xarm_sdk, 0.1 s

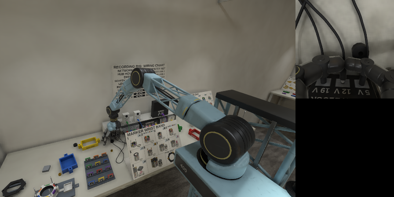R 254 -788 824, 0 2 -100, 100 2 0, 0, tips 0 -12 158, 30 95 176, 0 8 160, -30 97 176. Base. Camera 500 222 1636, -44 -81 -39, -88 46 5
arm.set_servo_cartesian([254.5, -788.2, 823.6, 179.9, -1.1, 90.9])
arm.set_gripper_position(0)
arm.move_thumb(0.0, -12.3, 157.9)
arm.move_index(30.3, 95.2, 175.7)
arm.move_middle(0.0, 8.2, 160.1)
arm.move_ring(-30.3, 97.5, 175.6)
base.move(0.0, 0.0, 0.0)

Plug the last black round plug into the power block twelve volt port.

arm.set_servo_cartesian([254.3, -790.5, 823.0, 179.8, -1.1, 90.9])
arm.move_thumb(0.0, -7.0, 154.4)
arm.move_index(30.3, 94.8, 175.9)
arm.move_middle(0.0, -1.7, 154.2)
arm.move_ring(-30.3, 97.6, 175.5)
